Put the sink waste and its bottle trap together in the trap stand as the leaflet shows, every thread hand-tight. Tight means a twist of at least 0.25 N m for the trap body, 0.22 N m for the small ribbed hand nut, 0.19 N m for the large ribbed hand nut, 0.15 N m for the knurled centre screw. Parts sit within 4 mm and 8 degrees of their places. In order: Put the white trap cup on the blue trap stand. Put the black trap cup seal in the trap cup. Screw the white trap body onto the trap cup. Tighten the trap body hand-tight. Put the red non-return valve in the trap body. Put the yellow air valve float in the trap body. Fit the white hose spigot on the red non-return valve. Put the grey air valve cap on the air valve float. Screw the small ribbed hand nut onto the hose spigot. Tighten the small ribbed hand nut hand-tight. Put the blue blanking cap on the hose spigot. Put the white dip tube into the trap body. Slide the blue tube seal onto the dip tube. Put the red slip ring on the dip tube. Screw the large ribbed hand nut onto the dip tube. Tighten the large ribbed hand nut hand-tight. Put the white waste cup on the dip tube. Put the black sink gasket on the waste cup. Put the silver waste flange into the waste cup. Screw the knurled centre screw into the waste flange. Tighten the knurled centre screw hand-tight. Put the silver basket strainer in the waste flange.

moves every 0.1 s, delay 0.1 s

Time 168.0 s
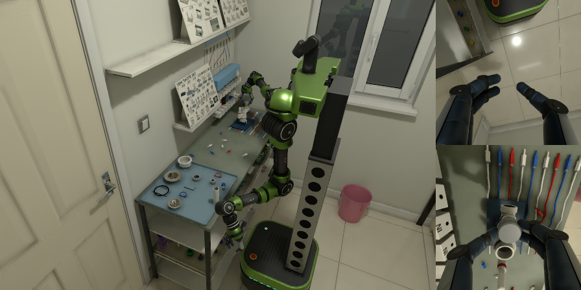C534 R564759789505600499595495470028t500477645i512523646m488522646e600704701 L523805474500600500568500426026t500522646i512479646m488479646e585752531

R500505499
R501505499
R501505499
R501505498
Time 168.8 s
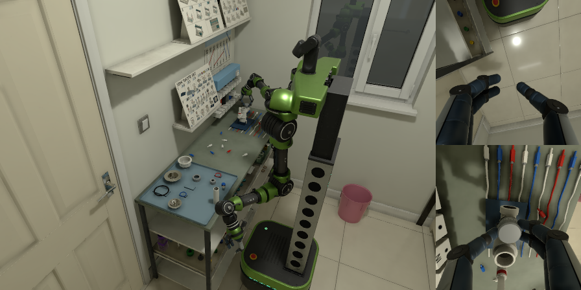C534 R564763789505600499595495470028t500477645i512523646m488522646e600704701 L523805474500600500568500426026t500522646i512479646m488479646e585752531

R501504499
hold
hold
R500500498
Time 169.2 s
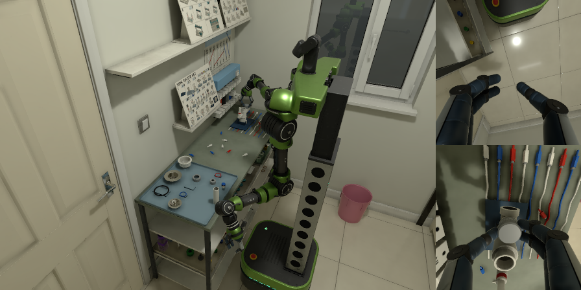C534 R564765789505600499595495470028t500477645i512523646m488522646e600704701 L523805474500600500568500426026t500522646i512479646m488479646e585752531

R500499499
hold
Rt500518494i500482493m500482493
R501499498
hold
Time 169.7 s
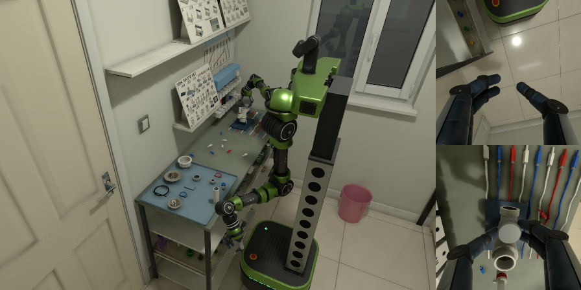C534 R564765789505600499595495470028t500477645i512523646m488522646e600703701 L523805474500600500568500426026t500522646i512479646m488479646e585752531

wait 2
R500500498
R500502498
R500504498
R500505498
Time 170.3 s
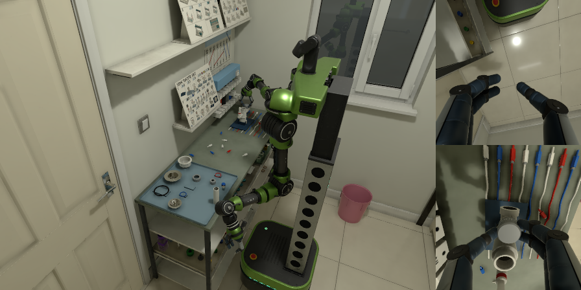C534 R564765789505600499595495470028t500477645i512522646m488521646e600704701 L523805474500600500568500426026t500522646i512479646m488479646e585752531

R500506498
R500508498
R500509498
R500510497
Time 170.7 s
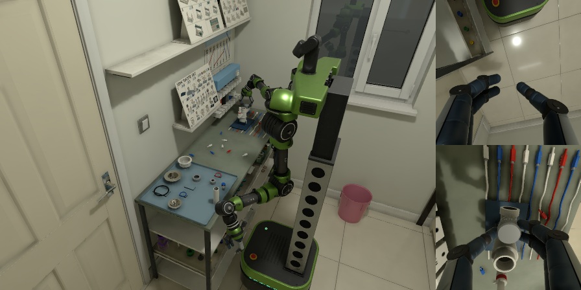C534 R564765790505600500595495470028t500477645i512522646m488521645e600703701 L523805474500600500568500426026t500522646i512479646m488479646e585751531

R500510497
hold
R500500500500500500500
hold
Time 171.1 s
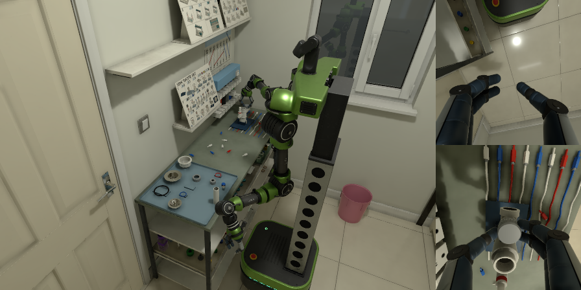C534 R564765790505600500595496470028t500477645i512522646m488521645e600703701 L523805474500600500568500426026t500522646i512479646m488479646e585751531

hold
hold
hold
hold
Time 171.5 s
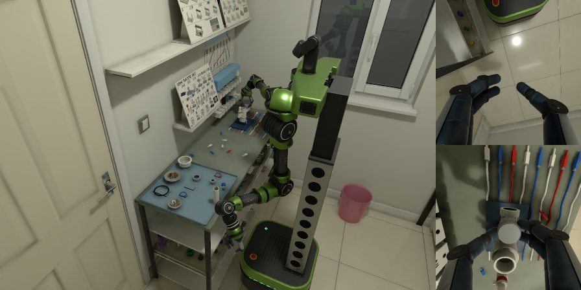C534 R564765790505600500595496470028t500477645i512522646m488521645e600703701 L523805474500600500568500426026t500522646i512479646m488479646e585752531

R500499499
hold
hold
hold
hold
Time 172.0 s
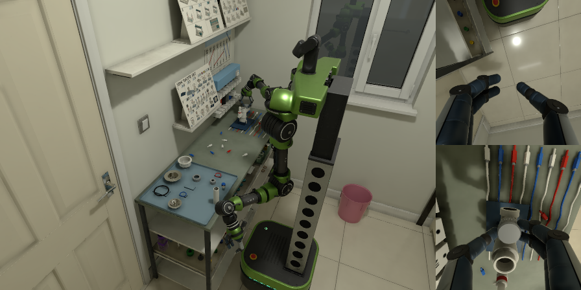C534 R564765790505600500595496470029t500476645i512523646m488522646e600702702 L523805474500600500568500426026t500522646i512479646m488479646e585752531

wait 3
Rt500517495i500485495m500485496
Rt500508498i500493498m500493498
Rt500499500i500501500m500501500
Rt500498500i500502500m500502500
Rt500497500i500503500m500503500
Rt500497500i500503500m500503500
hold
hold
R501497498
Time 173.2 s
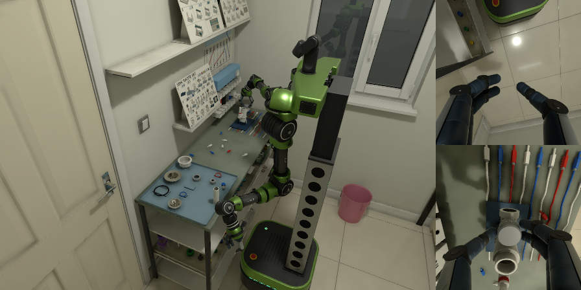C534 R564765790505600500595495470037t500472645i512526646m488526646e600702702 L523805474500600500568500426026t500522646i512479646m488479646e585752531

R501490498500500501500
R502481497501500503500t500499500
R502471498501500504500i500501500m500502500
R502467498501500504500t500499500
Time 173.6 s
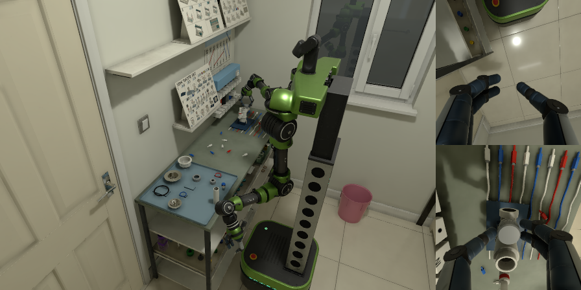C534 R564763790504600500595496470038t500472645i512527646m488526646e600703701 L523805474500600500568500426026t500522646i512479646m488479646e585752531

R501471498t500499500i500502500m500502501
R501481498500500502500
hold
hold
